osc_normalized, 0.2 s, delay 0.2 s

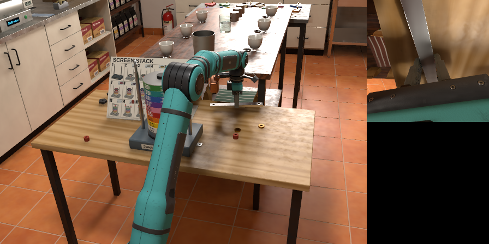R 905 246 49, 0 0 -100, -78 -62 0, 27. Base. Camera -422 -681 876, 62 61 -49, 67 -74 -6

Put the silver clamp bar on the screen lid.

[-0.240, 0.030, 0.276, 0.000, -0.003, -0.059, 1.00, 0.000, 0.000, 0.000]
